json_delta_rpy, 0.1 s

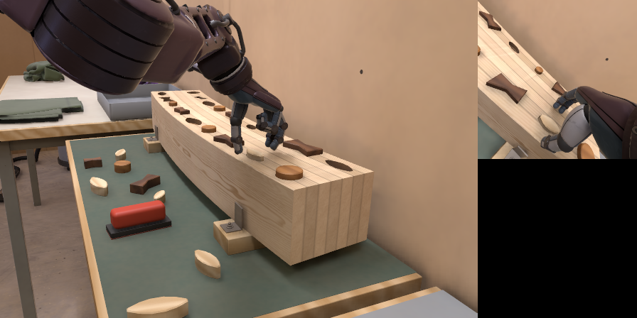R 513 -90 930, 1 1 -100, 99 12 1, 50, tips 12 8 104, 21 70 106, 5 70 105, -8 34 50, -19 34 45. Base. Camera 215 -708 1126, 38 87 -31, 92 -39 1

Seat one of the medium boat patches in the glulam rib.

{"arm": {"position": {"x": -9.5, "y": -6.0, "z": 10.7}, "rotation": {"roll": -0.2, "pitch": 0.1, "yaw": 0.5}, "grip": 0.68, "little": {"little_x": 0.4, "little_y": -1.6, "little_z": 1.1}}}
